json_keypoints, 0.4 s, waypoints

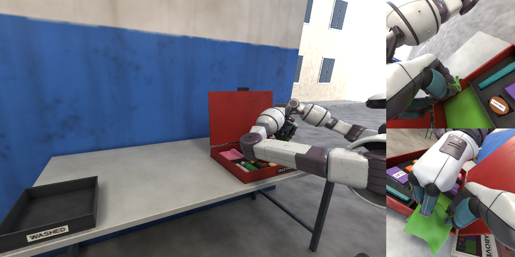R 832 -184 942, 5 2 -100, 0 100 2, 3, tips 23 39 155, 31 64 155, 5 62 155. L 749 -185 941, 18 -2 -98, 1 100 -2, 4, tips 20 -42 154, 31 -65 155, 6 -68 156. Base. Camera -118 974 1361, 87 -40 -28, -41 -91 2
{"right": {"points": [825.7, -186.3, 1061.4, 831.9, -195.9, 941.4, 832.0, -172.4, 941.8], "thumb": [23.1, 38.9, 154.7], "index": [30.8, 64.1, 155.3], "middle": [4.9, 61.5, 154.9]}, "left": {"points": [727.7, -183.2, 1058.8, 749.1, -173.3, 940.5, 748.8, -197.6, 940.9], "thumb": [20.4, -41.9, 154.1], "index": [31.2, -65.1, 155.0], "middle": [6.0, -68.1, 155.9]}, "base": [0.0, 0.0, 0.000]}

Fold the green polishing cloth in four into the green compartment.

{"right": {"points": [825.7, -152.9, 1036.8, 832.1, -160.5, 916.8, 832.2, -140.5, 917.2], "thumb": [23.5, 65.7, 145.8], "index": [29.0, 47.6, 148.5], "middle": [6.1, 54.3, 151.3]}, "left": {"points": [728.9, -149.0, 1034.5, 750.0, -140.9, 916.3, 749.8, -160.9, 916.5], "thumb": [23.4, -65.9, 146.1], "index": [29.6, -52.0, 149.7], "middle": [6.3, -58.6, 151.6]}, "base": [-0.1, 0.2, 0.000]}
